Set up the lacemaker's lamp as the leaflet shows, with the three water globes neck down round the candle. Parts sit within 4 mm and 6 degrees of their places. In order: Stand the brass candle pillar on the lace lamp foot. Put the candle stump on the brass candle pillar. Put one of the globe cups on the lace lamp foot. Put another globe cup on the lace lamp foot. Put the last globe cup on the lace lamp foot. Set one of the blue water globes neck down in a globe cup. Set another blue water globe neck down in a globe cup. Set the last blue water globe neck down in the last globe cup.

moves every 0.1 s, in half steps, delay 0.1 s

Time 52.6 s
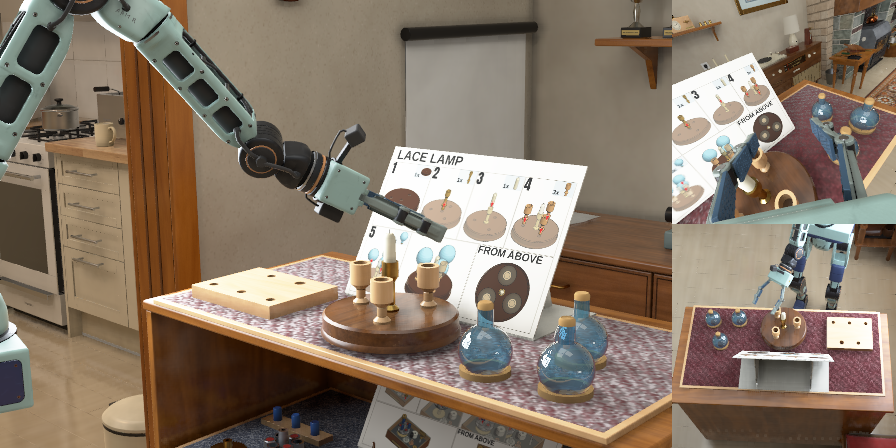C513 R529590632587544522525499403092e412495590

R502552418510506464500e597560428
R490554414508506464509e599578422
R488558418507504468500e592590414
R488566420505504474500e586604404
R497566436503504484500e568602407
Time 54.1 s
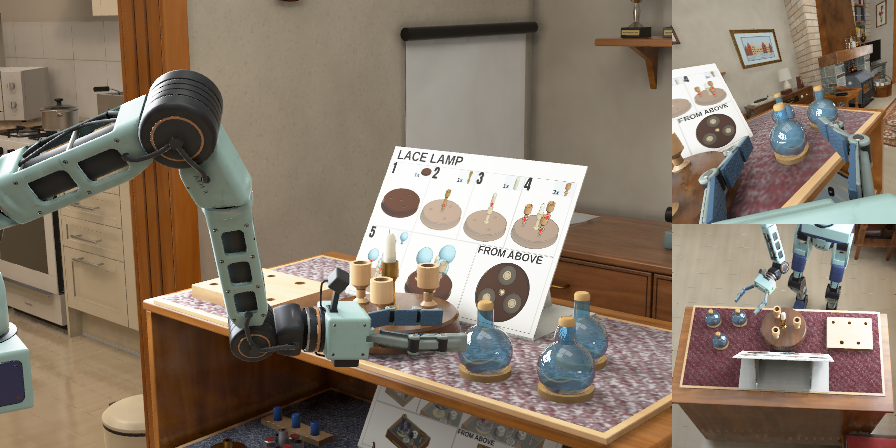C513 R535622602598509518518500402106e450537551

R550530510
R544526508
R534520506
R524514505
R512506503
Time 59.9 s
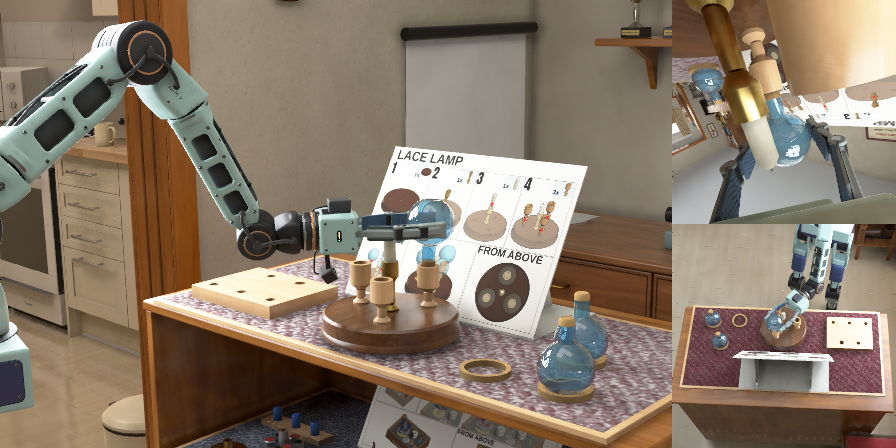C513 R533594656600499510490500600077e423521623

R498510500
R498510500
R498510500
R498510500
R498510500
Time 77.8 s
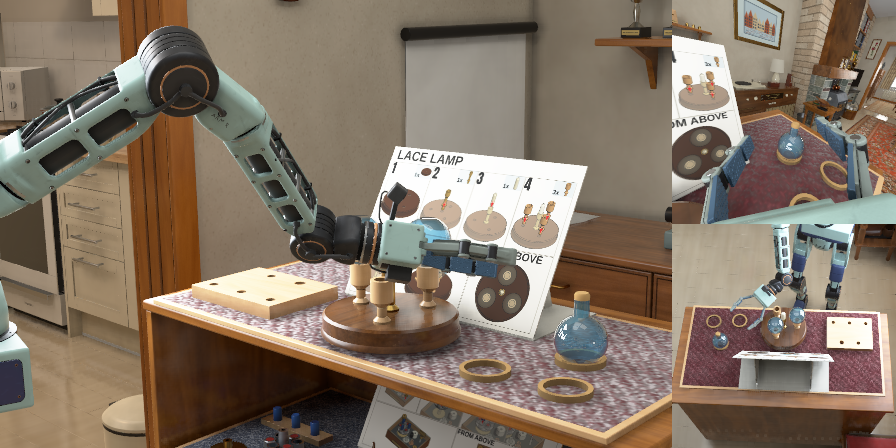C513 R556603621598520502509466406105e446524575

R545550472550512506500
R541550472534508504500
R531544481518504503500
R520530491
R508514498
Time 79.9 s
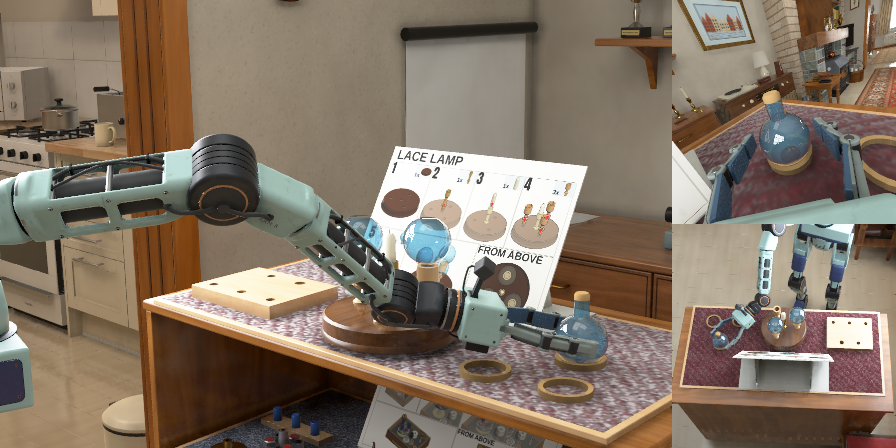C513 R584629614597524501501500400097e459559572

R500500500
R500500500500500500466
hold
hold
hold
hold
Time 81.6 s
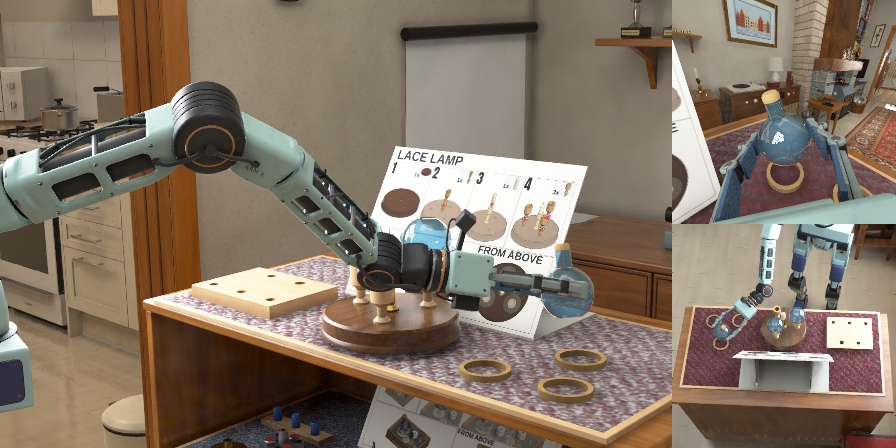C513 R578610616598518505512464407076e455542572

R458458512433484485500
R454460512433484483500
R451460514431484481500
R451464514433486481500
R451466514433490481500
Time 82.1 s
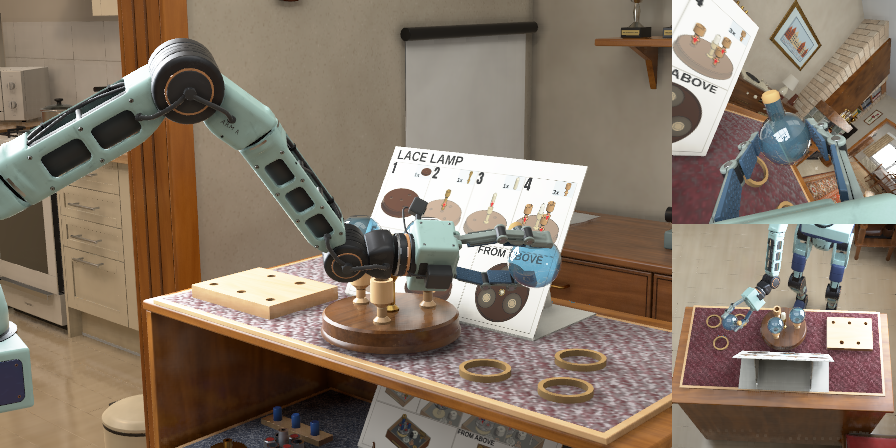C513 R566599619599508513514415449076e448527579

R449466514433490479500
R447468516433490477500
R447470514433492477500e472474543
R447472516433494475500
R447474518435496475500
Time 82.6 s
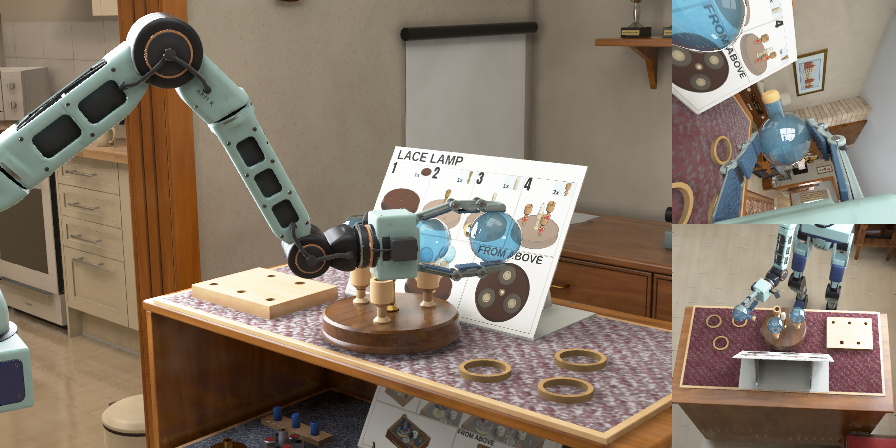C513 R552591622598499520497401510076e440518588

R445478518435496473500
R445478520435498473500
R443480523435500471500
R441482523435500469500
R441488523435502469500
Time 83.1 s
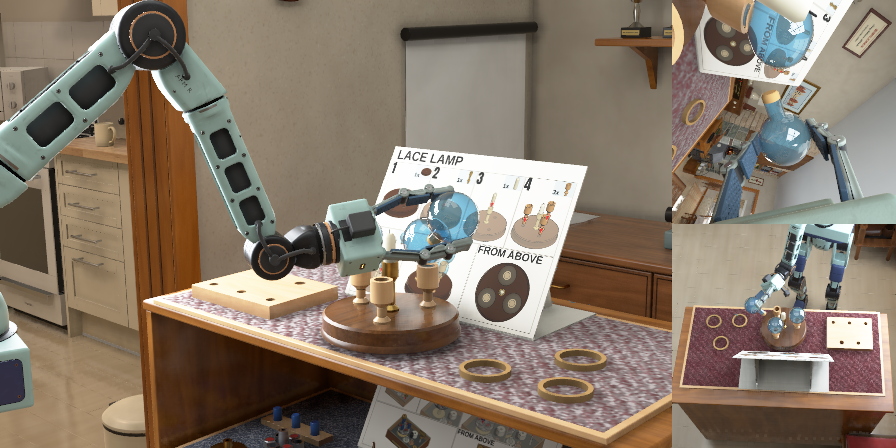C513 R536585627596488526473428564076e433514598

R441492523437504469500
R439496525438504467500
R437502525438506467500
R437512525451506472500
R439522525463506480500
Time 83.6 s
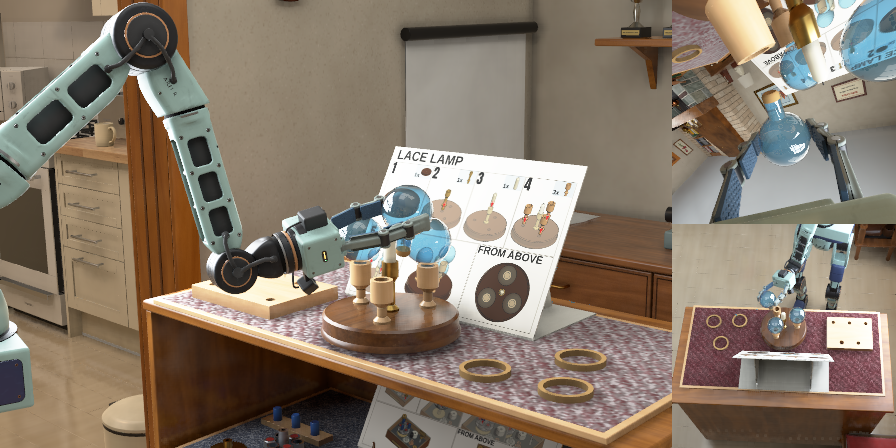C513 R520584633592478533463485592076e428515610

R459528516479504489500e496530542
R478528509492502494500e503530528
R492518502
hold
R500498500
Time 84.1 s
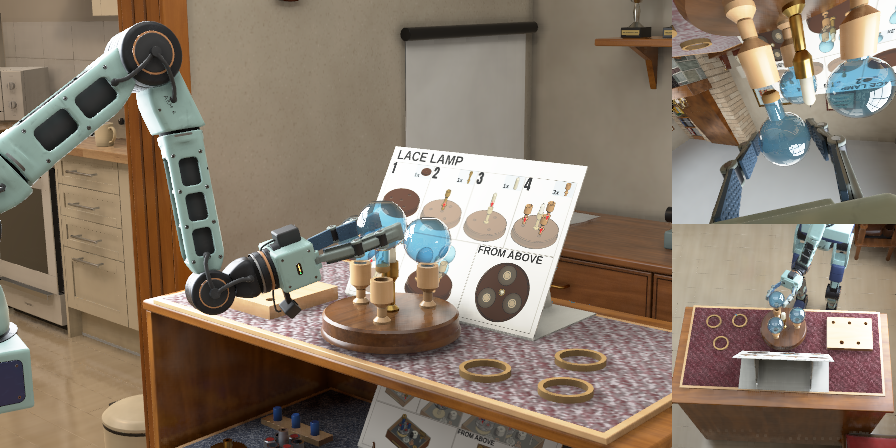C513 R512590636591476534465500594076e427522619

hold
hold
R498502498
R496504498
R496508498
R498510500
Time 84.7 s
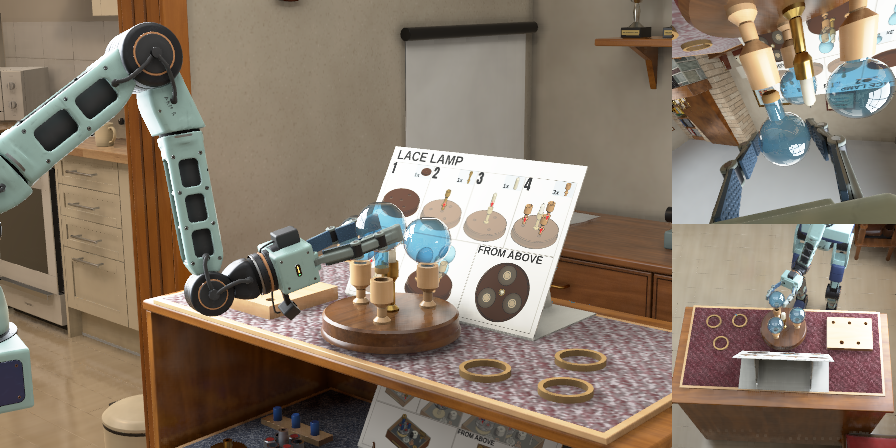C513 R511591636591476534465500594076e427522619

R500510500
R500508500
R500508500
R500510500
R500510500
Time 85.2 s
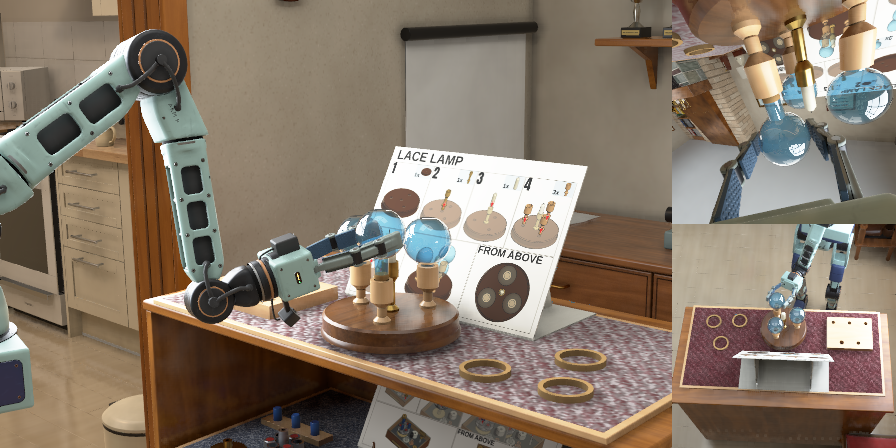C513 R511594636591476534465500594076e429525620

R500510500
R500508500
R500508500
R500508500
R500510500
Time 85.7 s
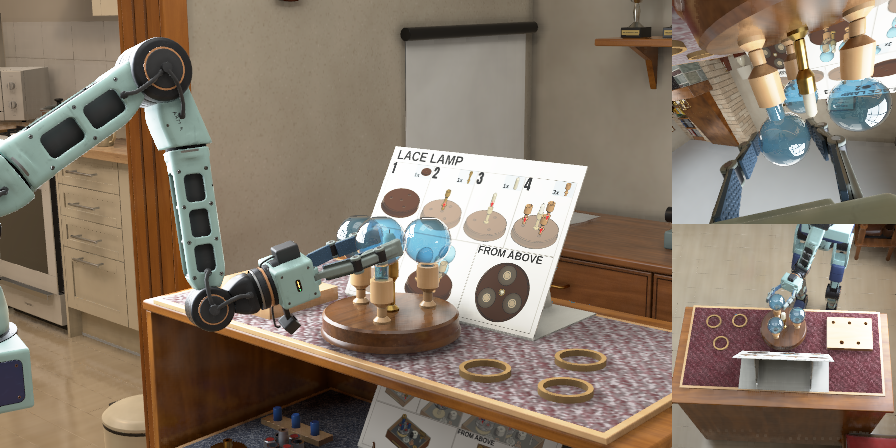C513 R511597636591476534465500594076e430527621

R500510500
R500510500
R500510500
R500510500
R500510500
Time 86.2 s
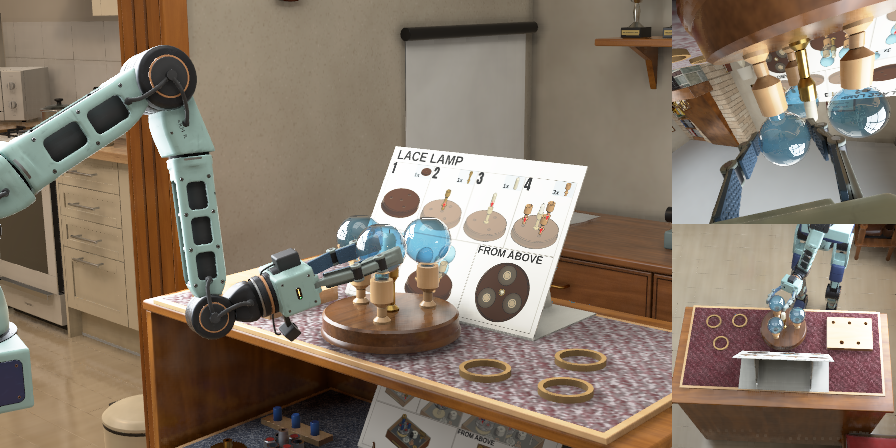C513 R511600636591476534465500594076e431530622

R500508500
R500508500
R500508500
hold
R500500500500500500500
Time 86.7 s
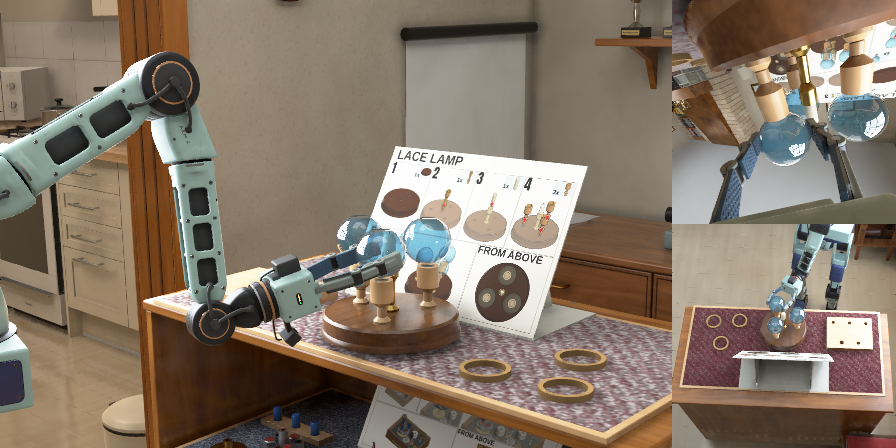C513 R511601636591475534465500594076e432532622

hold
hold
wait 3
R500500500500500502520
hold
hold
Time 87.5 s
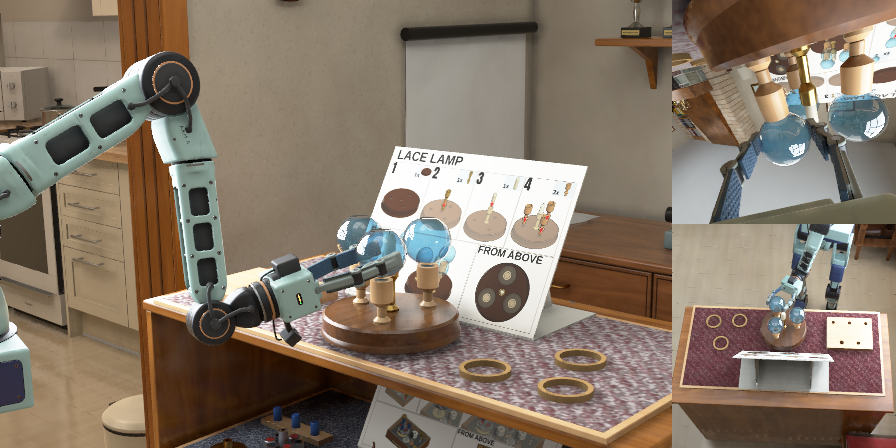C513 R511601636591475534465500594076e432532622

hold
hold
R500500500
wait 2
R488494497
R476490491
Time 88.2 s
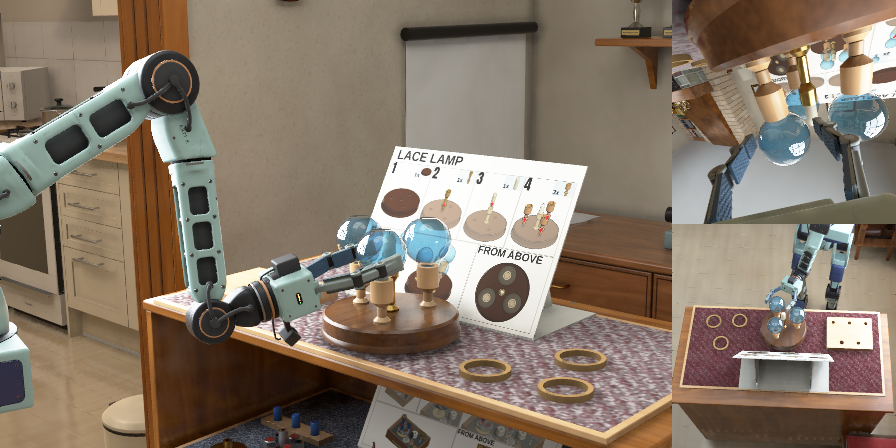C513 R511601636591476534465500594097e432532622

R472486491
R474486493
R476484495
R478480495
R472470491
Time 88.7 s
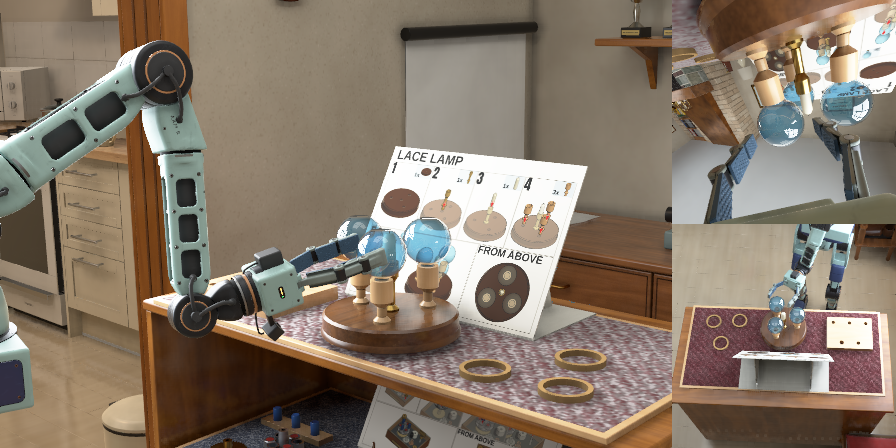C513 R505598634591476534465500594097e430528622

R459462486
R453454480
R451454478500500500495
R455466482
R461480486
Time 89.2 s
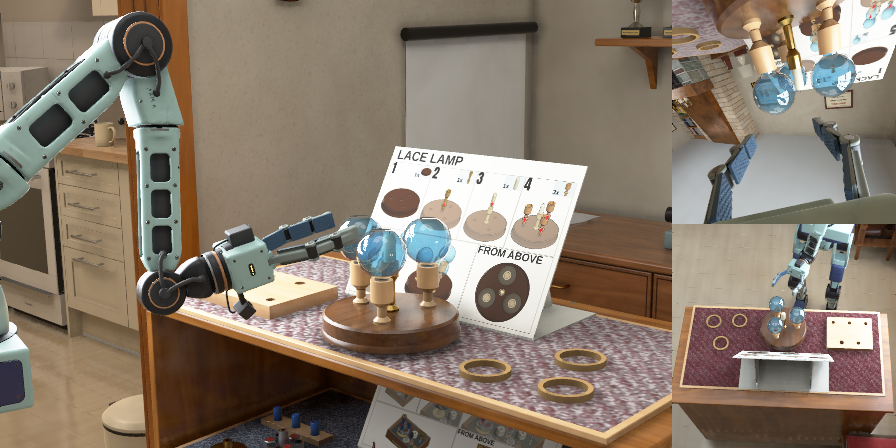C513 R494587629591477534465500594096e423517618

R476498491500500498500
R488510495
R496512496
hold
R500500500
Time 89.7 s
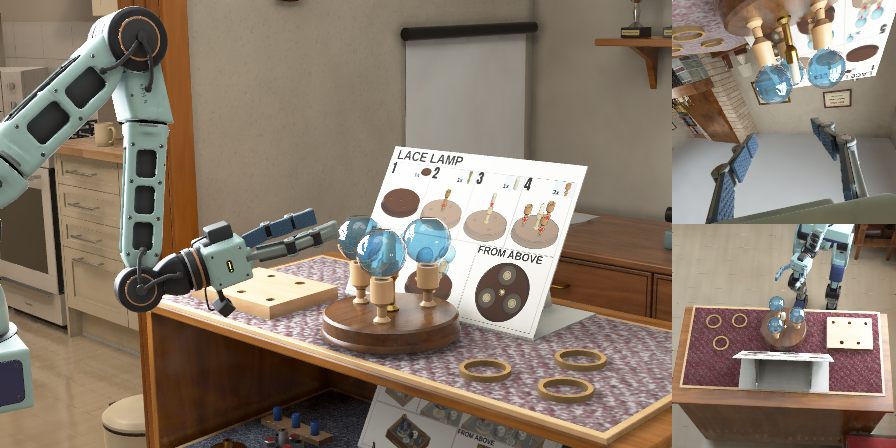C513 R487587627591476534465500594092e422516619

hold
hold
hold
hold
hold
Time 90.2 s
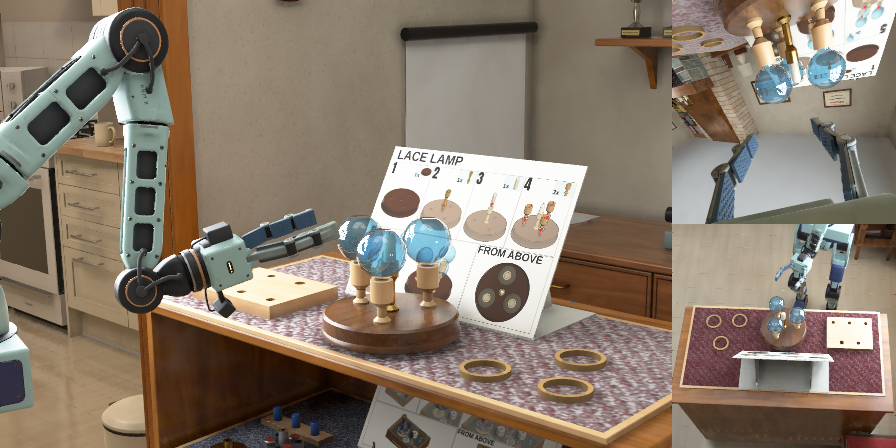C513 R487587627591476534465500594092e422517619

hold
hold
hold
hold
hold
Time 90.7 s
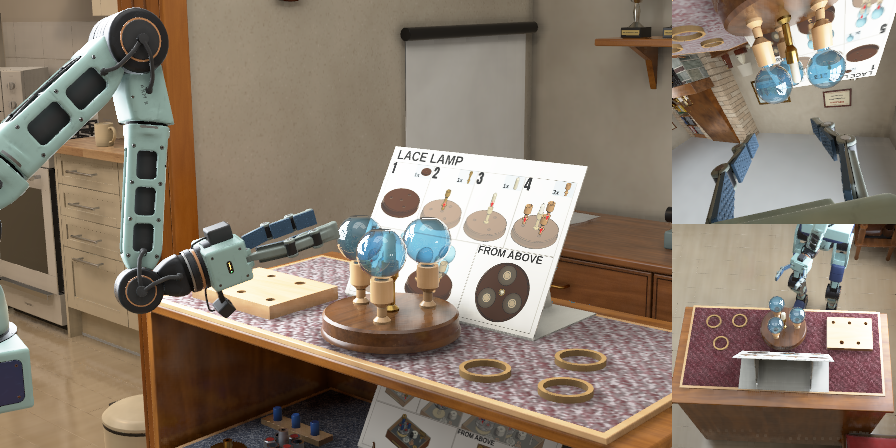C513 R487587627591476534465500594092e422517619

done
